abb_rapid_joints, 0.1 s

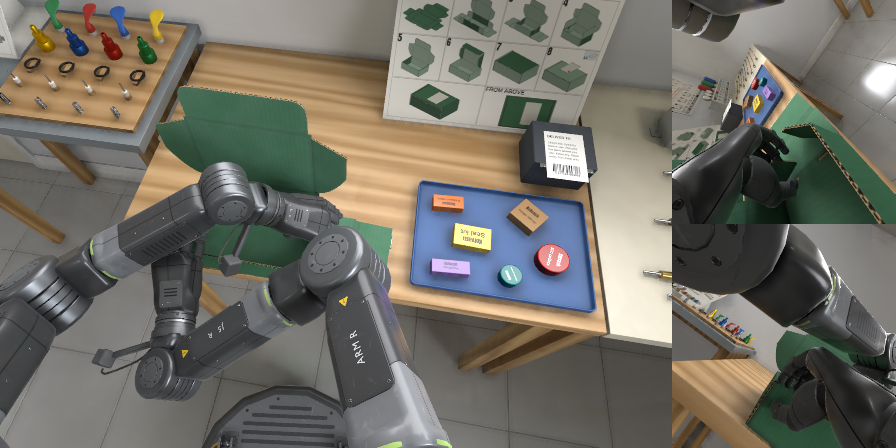R joints 73 -10 -121 99 -15 -110 114, 414 144 867, 77 10 -63, 62 7 78, 27, tips 15 27 124, 21 68 125, 4 68 125, -12 69 121, -28 71 110. L joints 57 14 -63 91 63 -65 -43, 467 -85 840, 31 -5 -95, 16 99 0, 30, tips 15 -25 124, 21 -77 126, 4 -63 125, -12 -63 122, -27 -90 109. Torso joints 270. Base. Camera 134 -151 1528, 46 3 -89, 4 -100 -1
T_ROB_R: MoveAbsJ [72.9,-10.0,-120.8,99.2,-15.5,-110.1,114.5], vmax, fine, tool0;
T_ROB_R: g_MoveTo 26.5;
T_ROB_R: Set_thumb [14.9,26.6,123.8];
T_ROB_R: Set_index [20.6,67.8,125.1];
T_ROB_R: Set_middle [4.1,68.3,125.4];
T_ROB_R: Set_ring [-12.3,69.0,121.4];
T_ROB_R: Set_little [-27.7,70.7,109.6];
T_ROB_L: MoveAbsJ [57.2,13.8,-63.1,91.1,63.0,-64.6,-42.5], vmax, fine, tool0;
T_ROB_L: g_MoveTo 30.4;
T_ROB_L: Set_thumb [15.4,-24.8,124.3];
T_ROB_L: Set_index [21.3,-77.2,125.6];
T_ROB_L: Set_middle [3.9,-63.2,125.2];
T_ROB_L: Set_ring [-12.2,-63.3,121.7];
T_ROB_L: Set_little [-27.4,-90.0,108.9];
Set_torso [270.1];
Set_base [0.0,0.0,0.0];

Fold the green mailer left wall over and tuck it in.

T_ROB_R: MoveAbsJ [72.6,-9.9,-120.9,98.9,-14.8,-109.4,114.3], vmax, fine, tool0;
T_ROB_R: g_MoveTo 11.9;
T_ROB_R: Set_thumb [15.3,28.3,123.5];
T_ROB_R: Set_index [20.1,47.1,118.2];
T_ROB_R: Set_middle [4.1,68.0,124.9];
T_ROB_R: Set_little [-27.6,70.6,109.5];
T_ROB_L: g_MoveTo 25.3;
T_ROB_L: Set_thumb [15.4,-28.3,124.3];
T_ROB_L: Set_index [21.2,-77.6,125.6];
T_ROB_L: Set_middle [3.9,-58.2,125.2];
T_ROB_L: Set_ring [-12.2,-58.3,121.7];
T_ROB_L: Set_little [-27.3,-90.2,109.0];
Set_base [0.0,-0.1,0.0];
